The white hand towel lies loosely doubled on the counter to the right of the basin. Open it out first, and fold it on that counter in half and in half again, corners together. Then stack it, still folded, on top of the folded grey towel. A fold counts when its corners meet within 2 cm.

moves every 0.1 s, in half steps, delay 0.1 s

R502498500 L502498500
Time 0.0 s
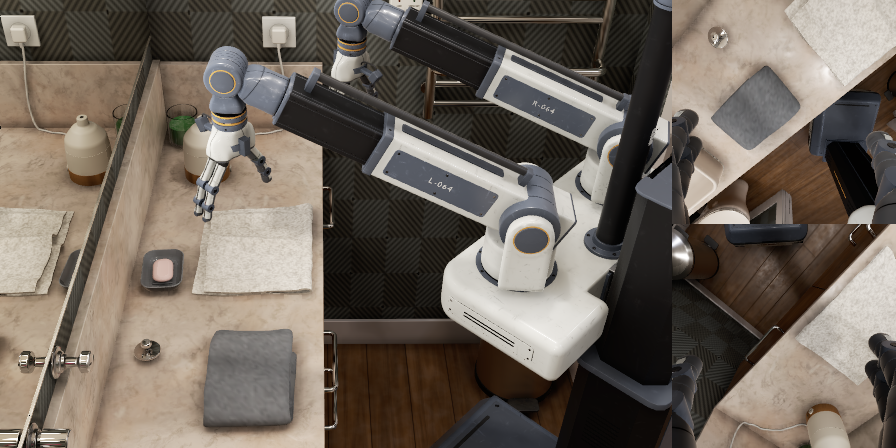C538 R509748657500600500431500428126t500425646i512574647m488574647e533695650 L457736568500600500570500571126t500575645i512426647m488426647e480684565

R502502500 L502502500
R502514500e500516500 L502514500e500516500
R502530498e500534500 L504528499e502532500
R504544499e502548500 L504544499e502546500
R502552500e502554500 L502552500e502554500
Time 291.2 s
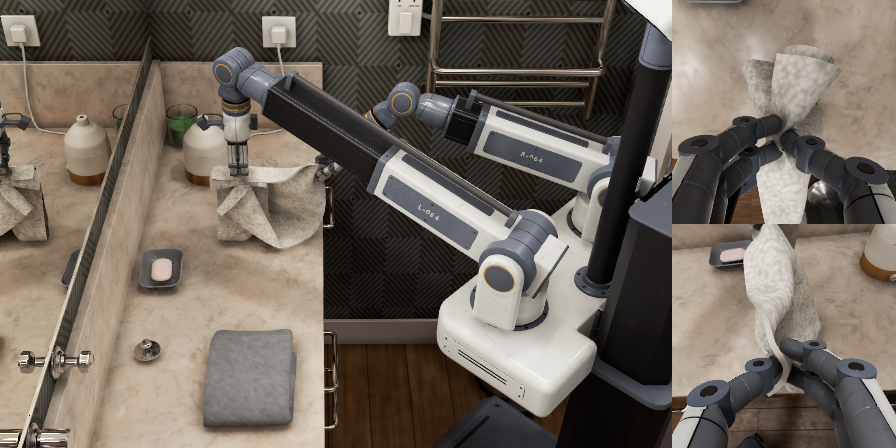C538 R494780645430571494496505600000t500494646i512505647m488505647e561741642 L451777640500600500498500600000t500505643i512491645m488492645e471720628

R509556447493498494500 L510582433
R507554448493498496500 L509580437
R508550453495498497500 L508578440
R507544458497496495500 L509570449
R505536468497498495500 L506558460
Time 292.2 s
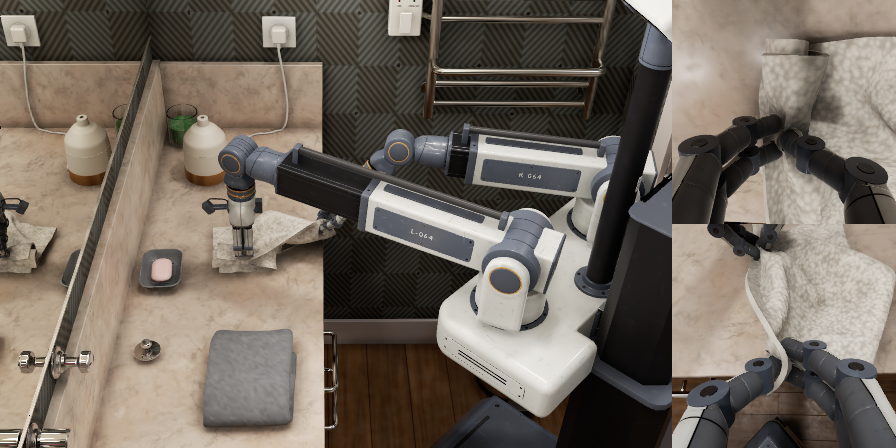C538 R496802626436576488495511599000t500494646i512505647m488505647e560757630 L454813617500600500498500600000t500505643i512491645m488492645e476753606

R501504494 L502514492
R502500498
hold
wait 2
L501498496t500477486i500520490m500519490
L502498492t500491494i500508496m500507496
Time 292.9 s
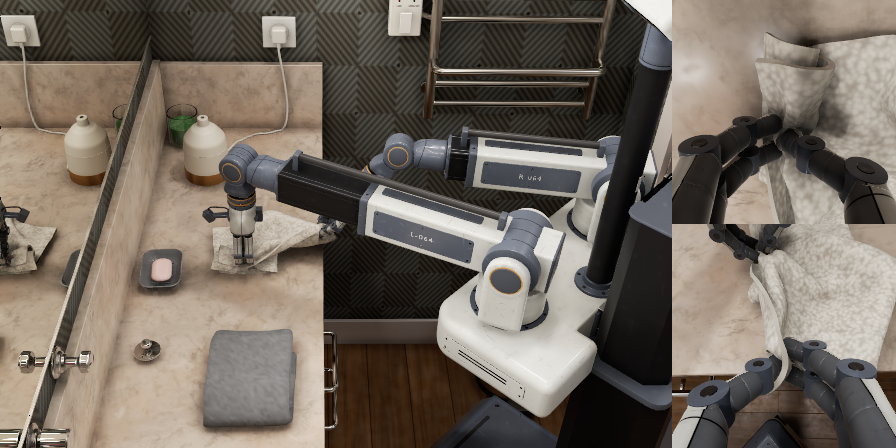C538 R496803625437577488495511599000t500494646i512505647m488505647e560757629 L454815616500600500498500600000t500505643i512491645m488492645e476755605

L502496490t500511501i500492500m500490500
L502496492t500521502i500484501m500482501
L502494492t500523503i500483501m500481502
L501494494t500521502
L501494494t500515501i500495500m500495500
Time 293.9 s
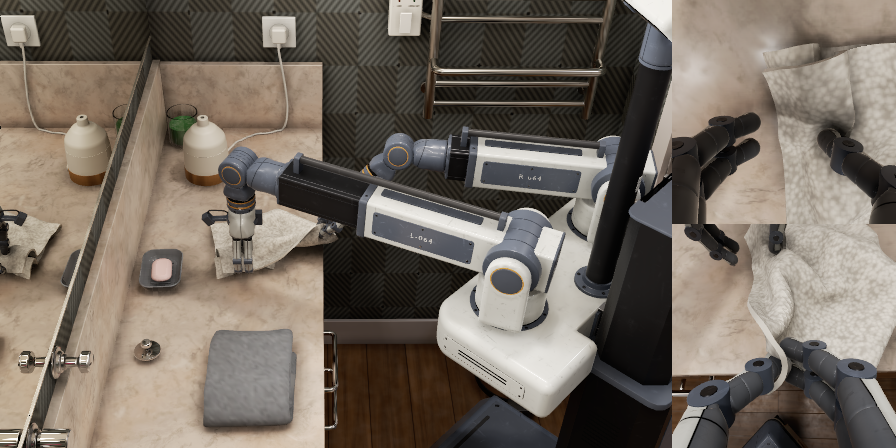C538 R496803625437576488495511599000t500494646i512505647m488505647e560757629 L454815612500600500498500600044t500535645i512474646m488473647e477754601

Lt500495500
Lt500494500
hold
hold
hold
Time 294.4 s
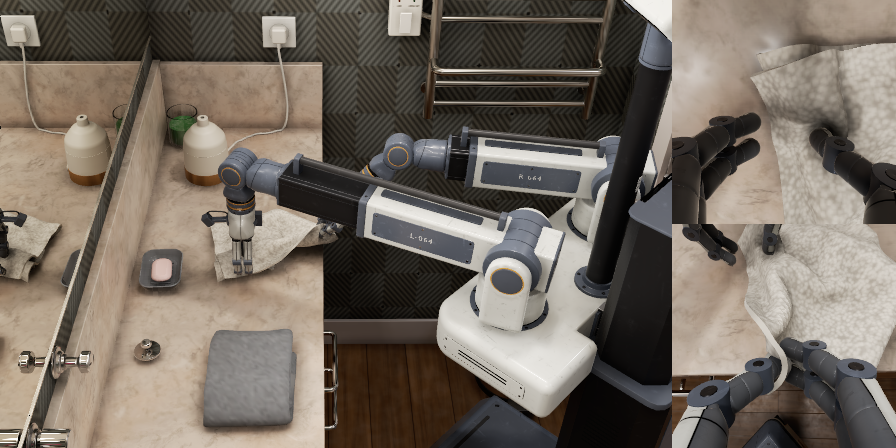C538 R496803625437577488495511599000t500494646i512505647m488505647e560757629 L454815611500600500498500600037t500528646i512474646m488473647e477754601

hold
L502478498
L500460498
L488448498
L478448495
L475456495
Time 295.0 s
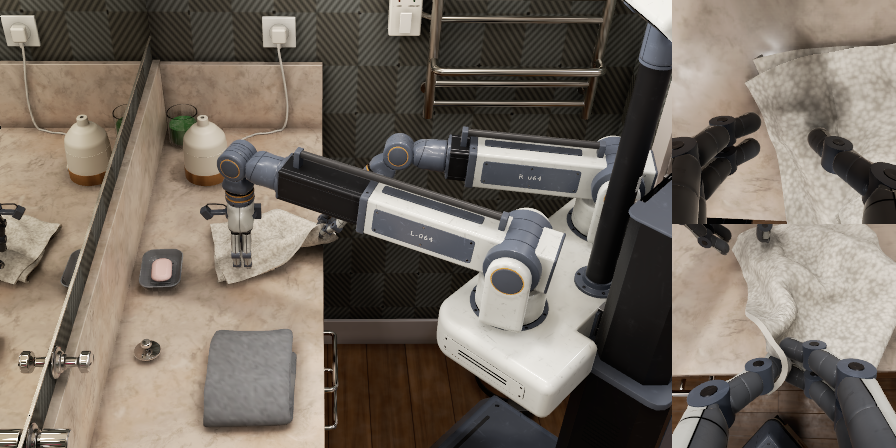C538 R496803625437576488495511599000t500494646i512505647m488505647e560757629 L452807611500600500498500600037t500528646i512474646m488473647e474747601

L478472495
L486484497
hold
hold
hold
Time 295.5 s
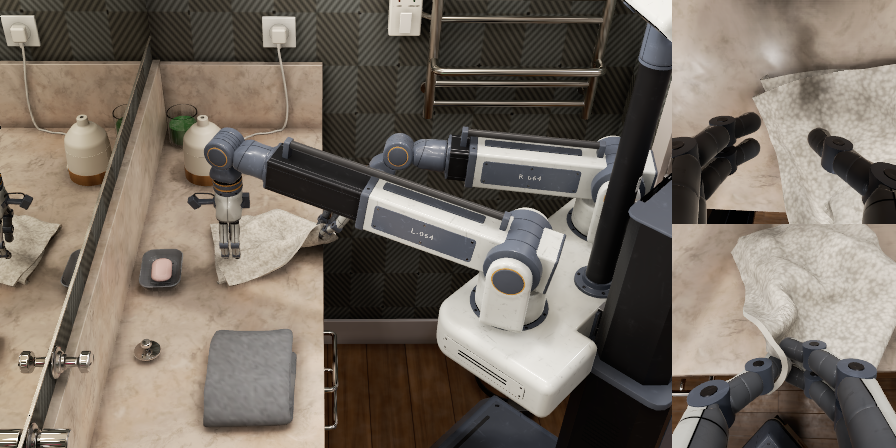C538 R496803625437577488495511599000t500494646i512505647m488505647e560757629 L448802610500600500498500600037t500528646i512474646m488473647e471744600

L504510491506490501500
L508522483511480504500
L509530477515472505500
L509532477518470504500
L507534477518470504500
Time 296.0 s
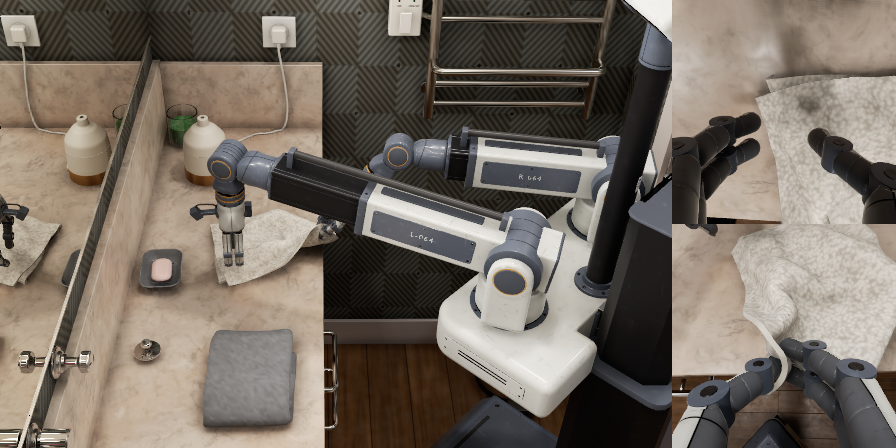C538 R496803625437577488495511599000t500494646i512505647m488505647e560757629 L449807607497600508484492598037t500528646i512474646m488473647e474749592

L507534477518472504500
L508534481514476503500
L507534487510484502500
L504530493504490503500
L503526496502496502500
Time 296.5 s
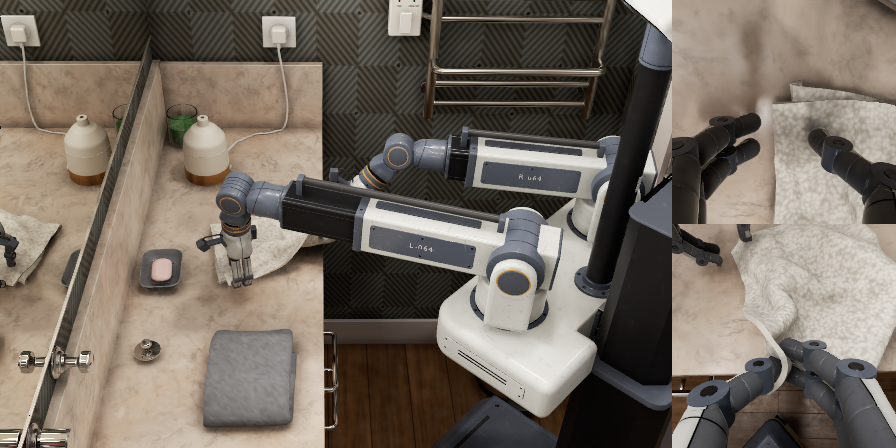C538 R496803625437577488495511599000t500494646i512505647m488505647e560757629 L450817603493598519464480591037t500528646i512474646m488473647e479758584

L502514500
hold
L502498500500500500500
hold
Lt500499499
Lt500495499i500504500m500504500
L502496502t500494500i500505500m500505500
hold
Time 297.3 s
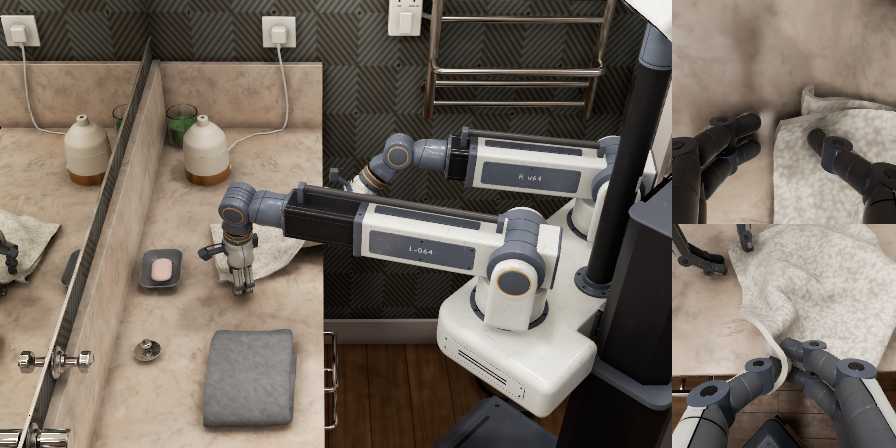C538 R496803625437577488495511599000t500494646i512505647m488505647e560757629 L450820602492598519464479591033t500525645i512476646m488475647e479759584

L499496504t500496500i500505500m500505500
L499496506t500495500i500505500m500505500
L499496506498500500500t500495500m500505500
L499494506496500499500t500495500i500505500m500505500
L498494508493500496500t500495500i500505500m500505500
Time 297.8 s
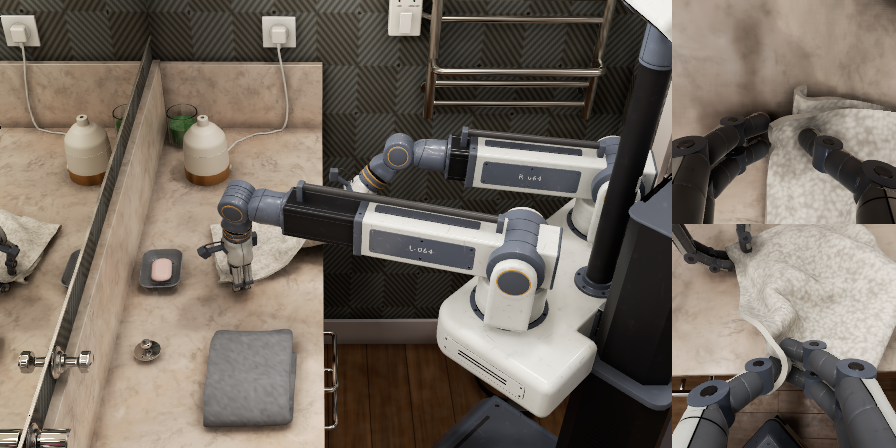C538 R496803625437577488495511599000t500494646i512505647m488505647e560757629 L450819604492598518464480591019t500518646i512482646m488482647e478759585

L498494508489500496500t500495500m500505500
L498494508485500493500t500495500i500505500m500505500
L498494508483500492500t500495500i500505500m500505500
L498494508485500495500t500494500i500505500m500505500
L498496508489500496500t500494500i500505500m500505500
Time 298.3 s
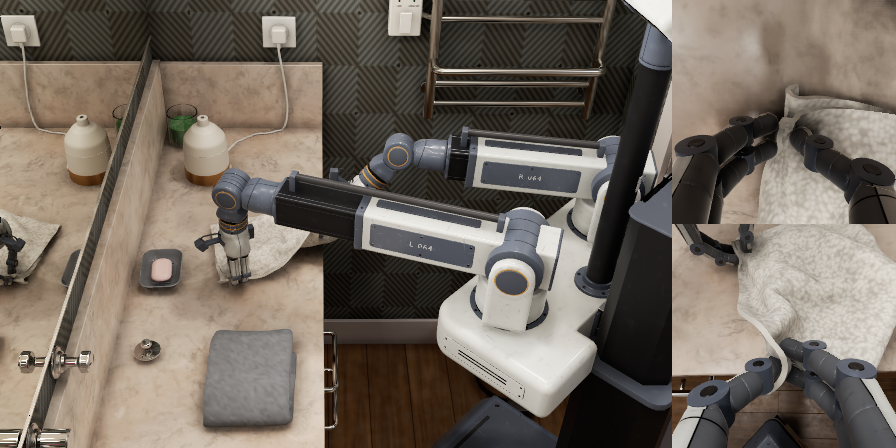C538 R496803625437577488495511599000t500494646i512505647m488505647e560757629 L449818605497600507463493593007t500512646i512488647m488489647e474757593

L499496506t500494500i500506500m500505500
L499496504t500493499i500507499m500506499
Lt500495499i500507499m500507499
L502498502t500498499i500509499m500508499
Li500509498m500503498
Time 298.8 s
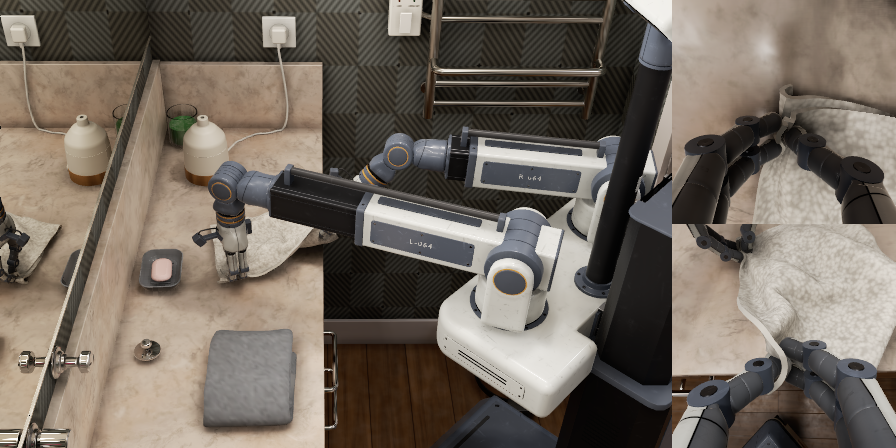C538 R496803625437576488495511599000t500494646i512505647m488505647e560757629 L448818607499600503463496593001t500509647i512491648m488492648e473757595

Lt500489495i500509496m500508496
Lt500475487i500517490m500517491
Lt500466479i500525485m500525487
Lt500465477i500528484m500527485
L502494500
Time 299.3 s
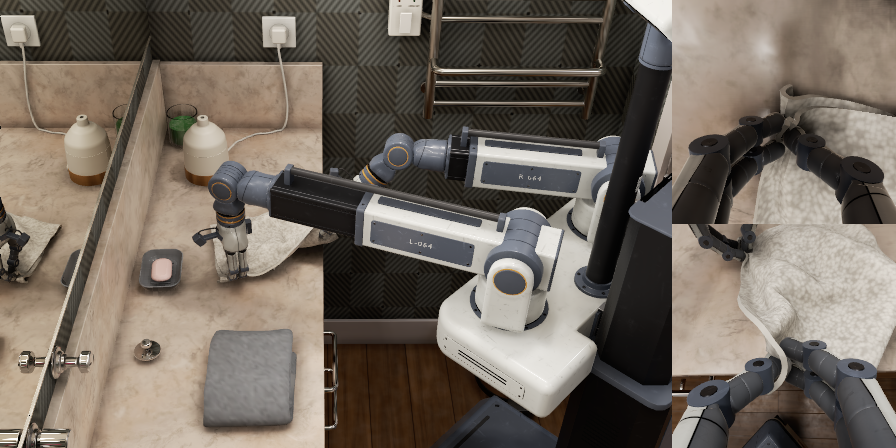C538 R496803625437577488495511599000t500494646i512505647m488505647e560757629 L448818607499600503463496593000t500508646i512493648m488494647e473757596

L502480502i500527484
L501466504
L501454506
L502452509
L503456507
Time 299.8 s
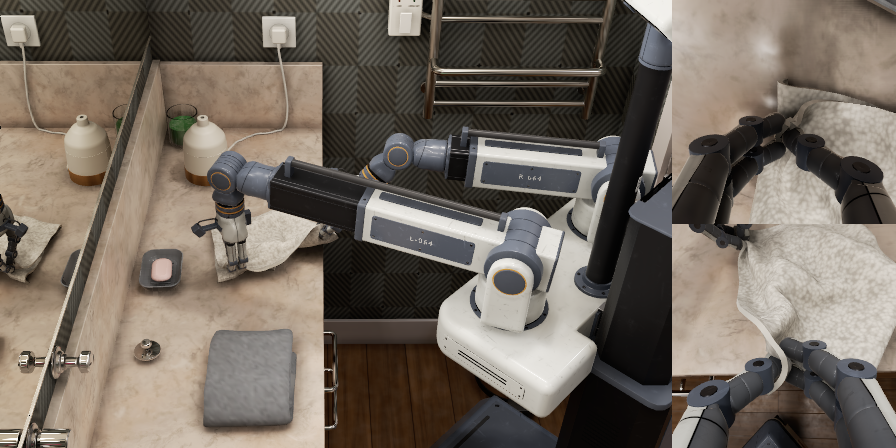C538 R496803625437577488495511599000t500494646i512505647m488505647e560757629 L448810608499600503463496593000t500507646i512493648m488494647e472750597

L503466505
L502478502
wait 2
L502498500
R502494498 L500494500
R501476496500500498500 L495476503500504500500
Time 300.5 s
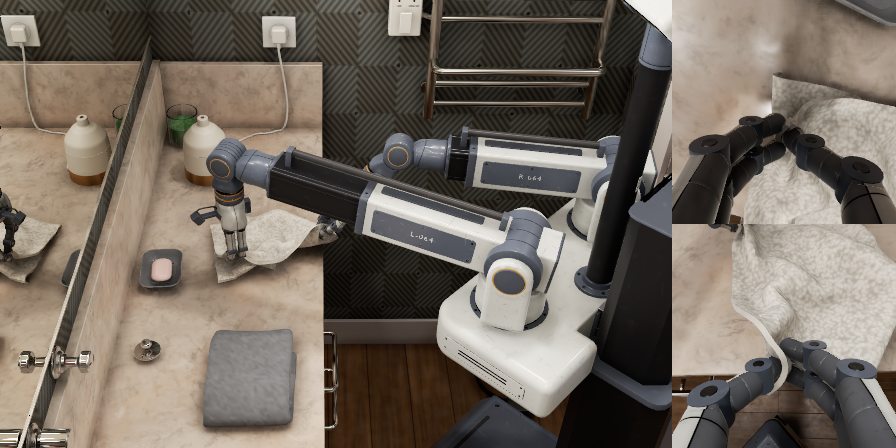C538 R496803625437577488495511599000t500494646i512505647m488505647e560757629 L448806609499600503463496593000t500507646i512493648m488494647e472747597

R497456493 L488452508498508500500
R493432492503500496500 L481424512498512500500
R492414490503500495500 L476404515498514500500
R490402488503500495500 L472392517498516500500
R491400486503500495500 L472390517498518502500
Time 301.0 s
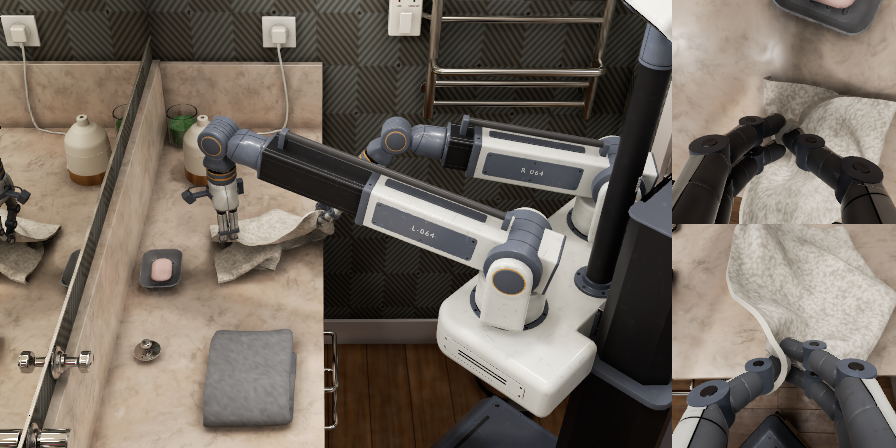C538 R495788623439579489495510599000t500494646i512505647m488505647e556742627 L444789612499600502471498596000t500507646i512493648m488494647e466730601

R492396482 L474388509501518504500
R492392478502502500500 L478386499507516508500
R493390474501502504500 L482384488512512513500
R494388470501500506500 L486386481515512517500
R494388470501500506500 L486388479518512520500
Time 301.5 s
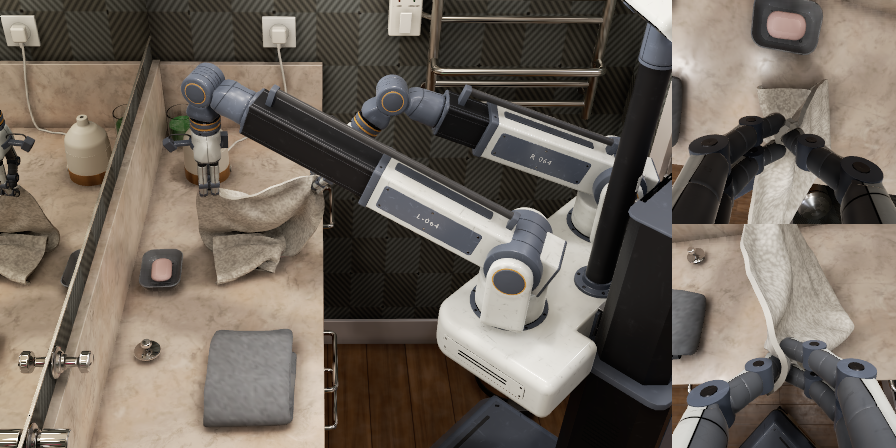C538 R492761618440579491496508600000t500494646i512505647m488505647e552720621 L437761612493599507485492599000t500507646i512493648m488495647e464706598

R492388470503500507500 L487388477518510520500
R492388470503500507500 L486388479518510520500
R494388468500500508500 L487388477518512520500
R495388466500500510500 L489388475521510519500
R496390462500500510500 L492390470523508519500
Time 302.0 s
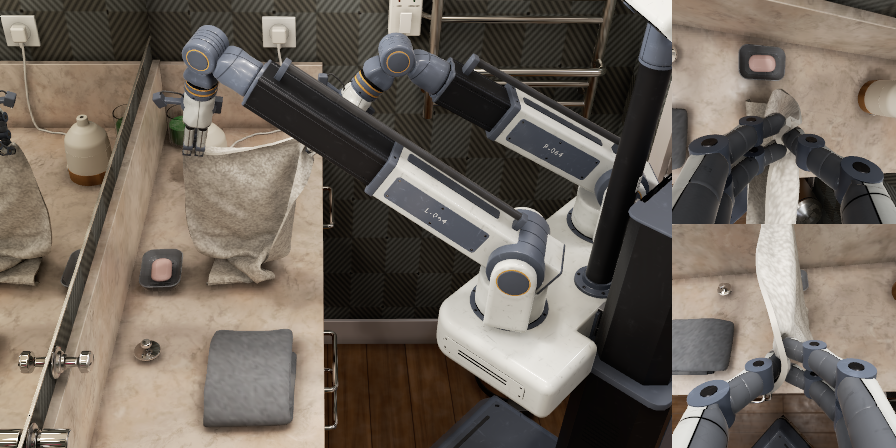C538 R490733610435576493496506600000t500494646i512505647m488505647e551698614 L432732607478594525498474597000t500507646i512494647m488495647e467685584

R499394455497500514500 L494394460526506520500
R501398449496500518500 L498398451531506519500
R504398444496500520500 L501398445533504517500
R504400444496498520500 L502400443533504517500
R505406448494498519500 L501408447531502517500m500524486
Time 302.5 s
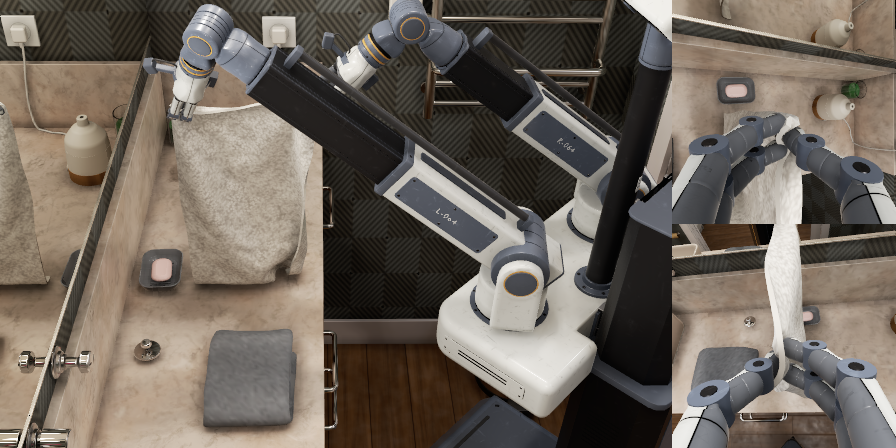C538 R489708599427567492495507600000t500494646i512505647m488505647e553684606 L430708597466582546507453588000t500508646i512494647m488496646e471672566

R504416454494500519500 L500418453528502514500
R504436464497500514500 L501436465522502511500
R503454474498498510500 L501454476515502507500
R502476490 L502476488507500504500
L502490498
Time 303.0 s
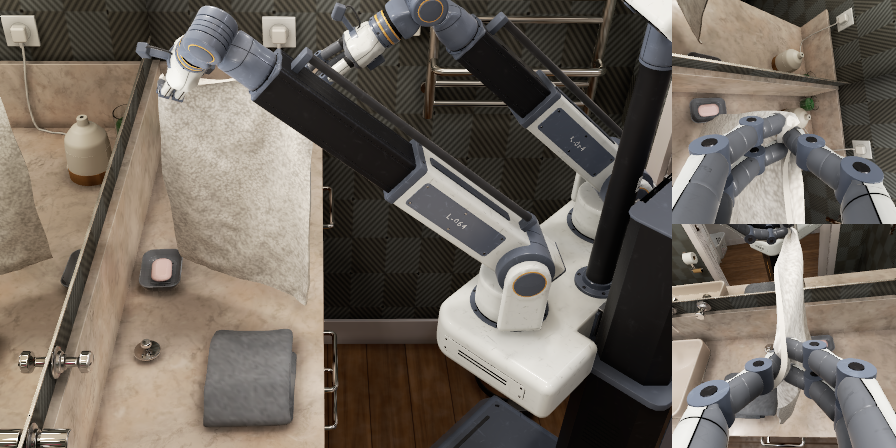C538 R489690588419557489493510599000t500494646i512505647m488505647e556673599 L430689586460566563515436576000t500508646i512494647m488496646e474664548

R504496501500500502500
hold
hold
hold
hold
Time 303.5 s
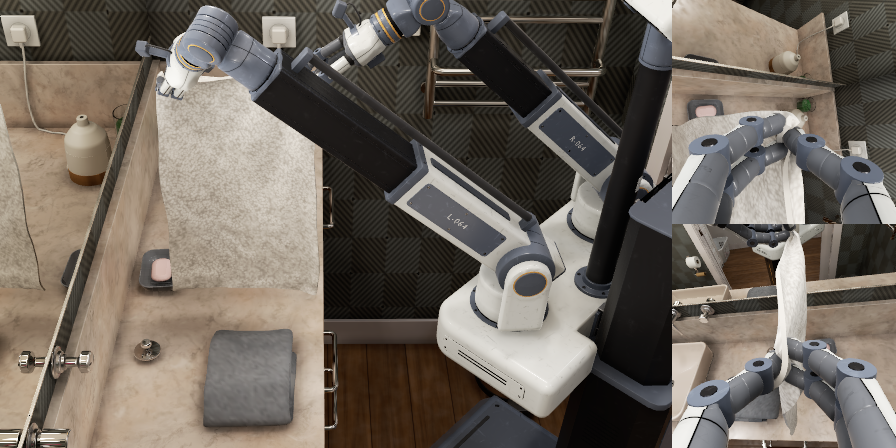C538 R489689587418556488493510599000t500494646i512505647m488505647e557672598 L430688586459565564515436575000t500508646i512494647m488496646e474664548

R505498503
hold
hold
R504496501
L502498502
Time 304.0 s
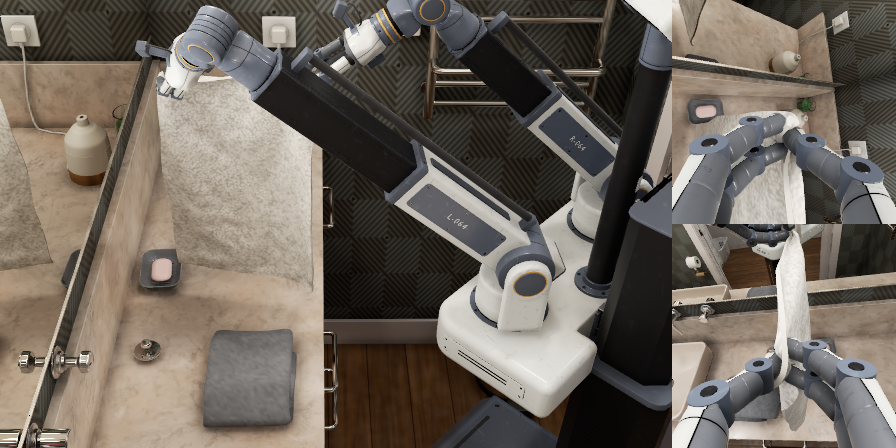C538 R489689588418556488493510599000t500494646i512505647m488505647e557672598 L430688586459565564515436575000t500508646i512494647m488496646e474664548

hold
hold
hold
L504496501
hold
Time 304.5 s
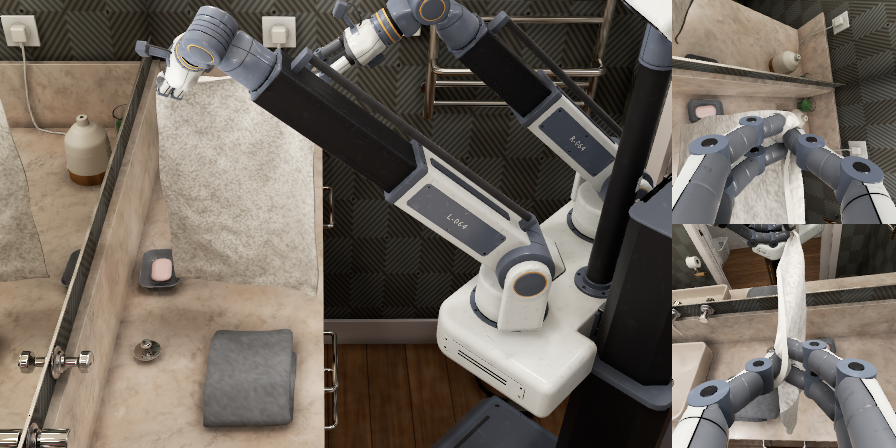C538 R489689588418556488493510599000t500494646i512505647m488505647e557672598 L430688586459565564515436575000t500508646i512494647m488496646e474664548

hold
hold
hold
hold
hold
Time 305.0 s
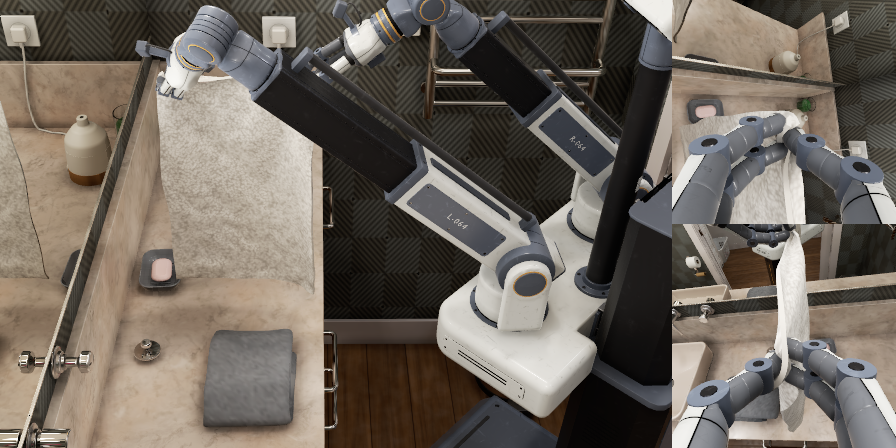C538 R489689588418556488493510599000t500494646i512505647m488505647e557672598 L430688586459565564515436575000t500508646i512494647m488496646e474664548

hold
hold
hold
hold
hold
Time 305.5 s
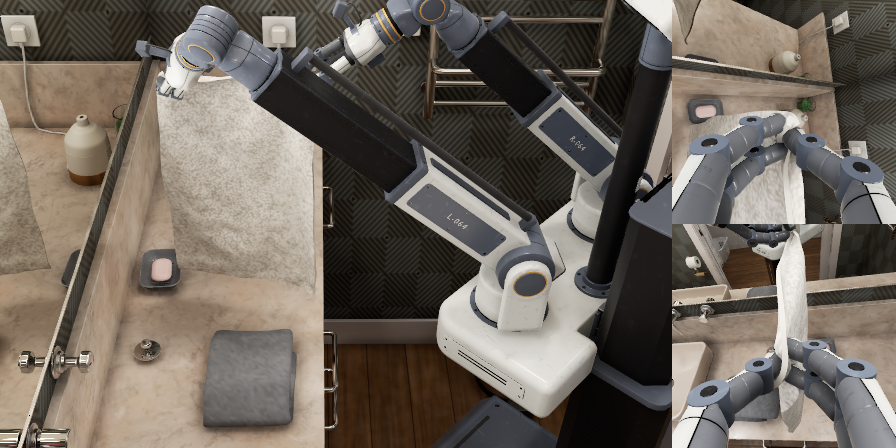C538 R489689588418556488493510599000t500494646i512505647m488505647e557672598 L430688586459565564515436575000t500508646i512494647m488496646e474664548

hold
hold
hold
hold
hold
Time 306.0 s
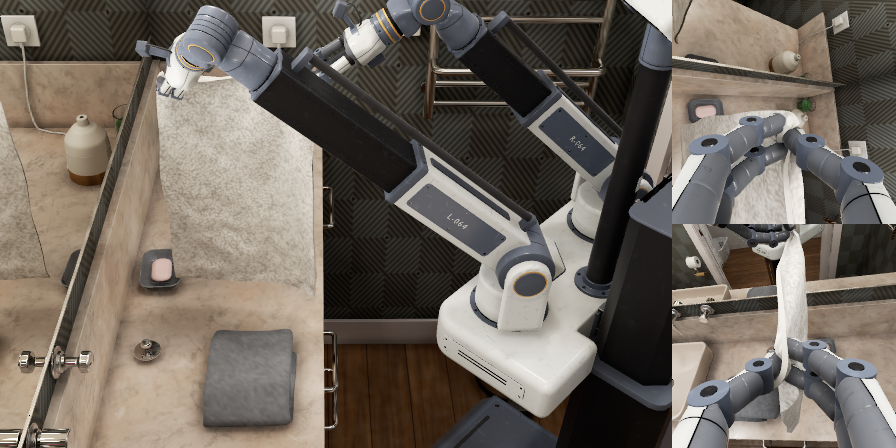C538 R489689588418556488493510599000t500494646i512505647m488505647e557672598 L430688586459565564515436575000t500508646i512494647m488496646e474664548

hold
hold
hold
hold
hold
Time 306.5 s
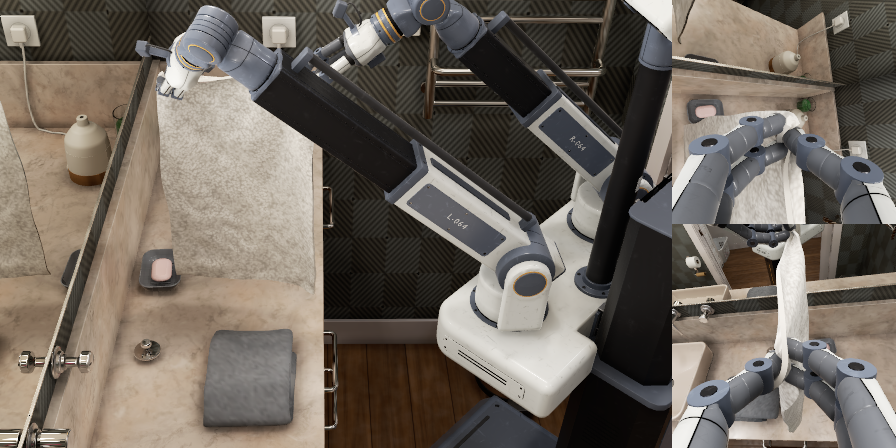C538 R489689588418556488493510599000t500494646i512505647m488505647e557672598 L430688586459565564515436575000t500508646i512494647m488496646e474664548

hold
hold
hold
hold
hold
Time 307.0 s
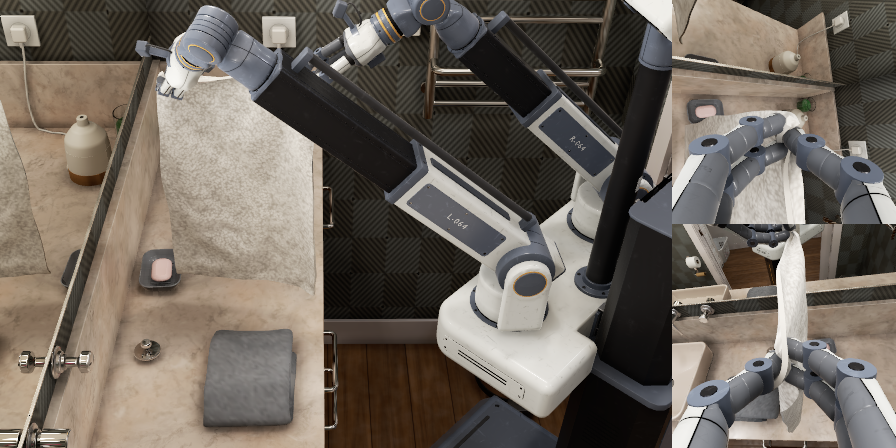C538 R489689588418556488493510599000t500494646i512505647m488505647e557672598 L430688586459565564515436575000t500508646i512494647m488496646e474664548

hold
hold
hold
hold
hold
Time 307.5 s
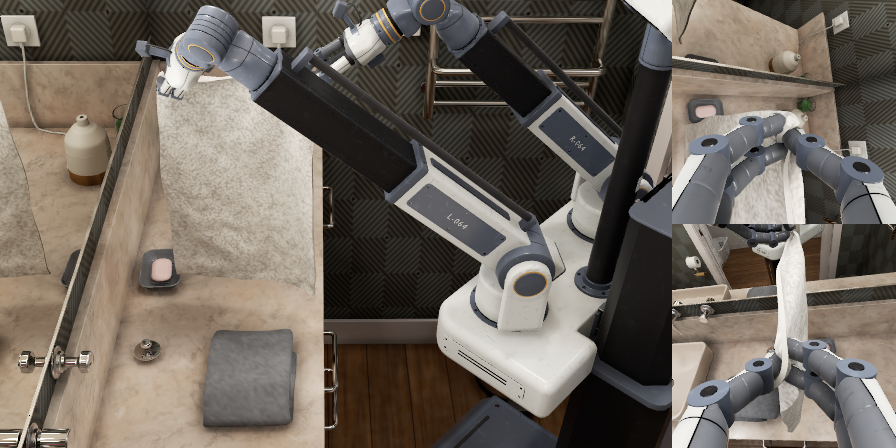C538 R489689588418556488493510599000t500494646i512505647m488505647e557672598 L430688586459565564515436575000t500508646i512494647m488496646e474664548

hold
hold
hold
hold
hold
hold
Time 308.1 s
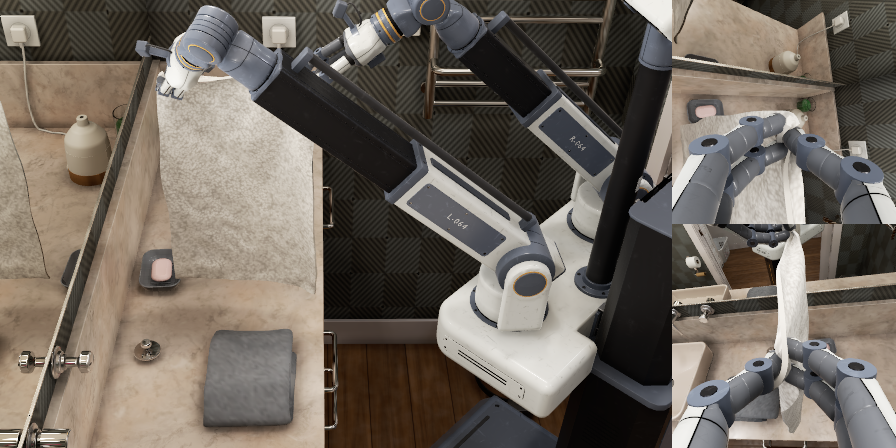C538 R489689588418556488493510599000t500494646i512505647m488505647e557672598 L430688586459565564515436575000t500508646i512494647m488496646e474664548

hold
hold
hold
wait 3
R511518498500500498500 L509518498495500497500
R517542495501500494500 L513540497487500493500
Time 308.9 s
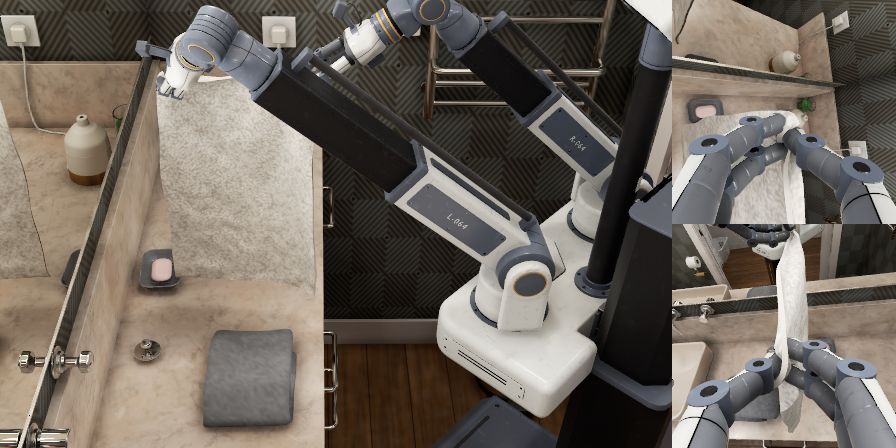C538 R489690588418556489493510599000t500494646i512505647m488505647e557673598 L430689586460566563514437576000t500508646i512494647m488496646e474664548

R525568499502500488500 L518566502480498490500
R524582511503500486500 L518582514476496489500
R517588536503500484500 L512588539476496489500
R508584561504502482500 L505584562479498492500
R504578578504502482500 L502578578483498494500
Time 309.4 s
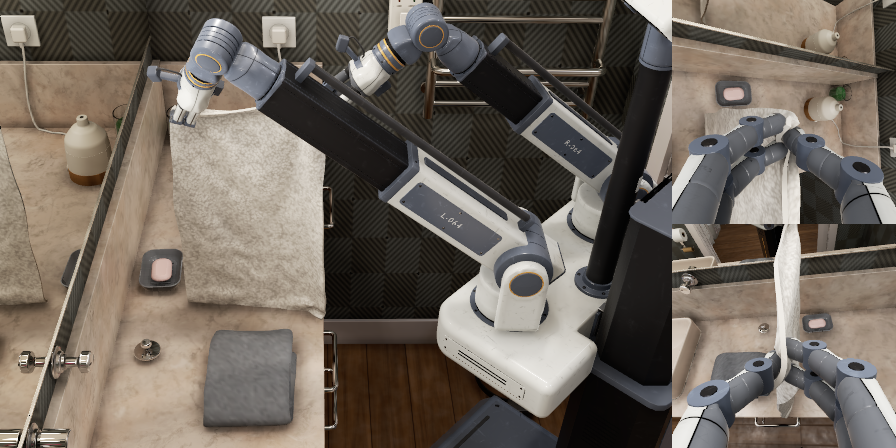C538 R493711594426566491495508600000t500494646i512505647m488505647e558687602 L433710592465580548508451587000t500507646i512494647m488496646e475676561

R503572582503500484500 L501572584487498495500
R502568586502500488500 L500568588489500496500
R499566590502500488500 L499566590490500498500
R499566590502502488500 L499564592492500498500
R502564588502502488500 L499564592492498498500
